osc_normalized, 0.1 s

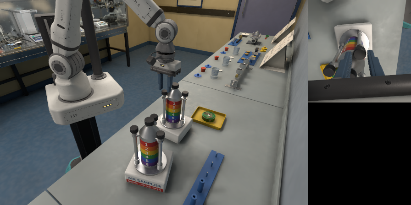R 366 316 255, 0 0 -100, -90 -43 0, 30. Base. Camera 895 -47 613, -72 42 -56, 51 86 0

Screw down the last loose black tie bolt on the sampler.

[0.002, 0.002, -0.001, 0.001, 0.000, 0.370, 0.46, 0.000, 0.000, 0.000]
